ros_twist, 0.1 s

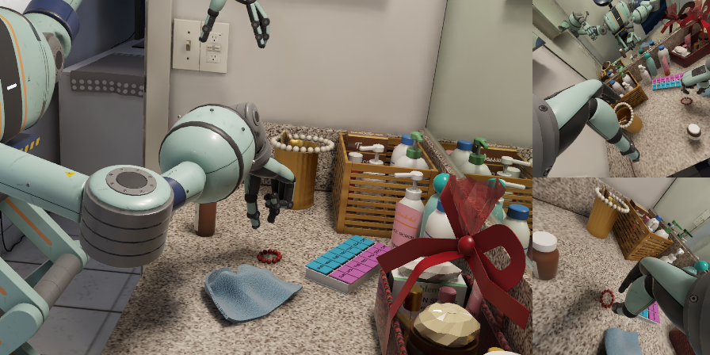R 527 86 89, 0 1 -100, 65 76 0, 12, tips 15 27 124, 15 66 125, 6 44 74, -10 40 66. L 426 329 368, 0 0 -100, -100 0 0, 96, tips 15 12 123, 21 -106 124, 4 -106 125, -13 -107 122. Camera 553 -935 514, -3 95 -32, 100 6 8

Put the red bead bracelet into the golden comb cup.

right_twist: {linear: {x: 0.000, y: 0.002, z: -0.014}, angular: {x: 0.00, y: 0.00, z: 0.00}}
right_gripper: {position: 0.013}
right_thumb: {thumb_x: 0.000, thumb_y: 0.000, thumb_z: 0.000}
right_index: {index_x: 0.000, index_y: 0.000, index_z: 0.000}
right_middle: {middle_x: 0.000, middle_y: 0.000, middle_z: 0.000}
right_ring: {ring_x: 0.000, ring_y: 0.000, ring_z: 0.000}
left_twist: {linear: {x: 0.000, y: 0.000, z: 0.000}, angular: {x: 0.00, y: 0.00, z: 0.00}}
left_gripper: {position: 0.096}
left_thumb: {thumb_x: 0.000, thumb_y: 0.000, thumb_z: 0.000}
left_index: {index_x: 0.000, index_y: 0.000, index_z: 0.000}
left_middle: {middle_x: 0.000, middle_y: 0.000, middle_z: 0.000}
left_ring: {ring_x: 0.000, ring_y: 0.000, ring_z: 0.000}
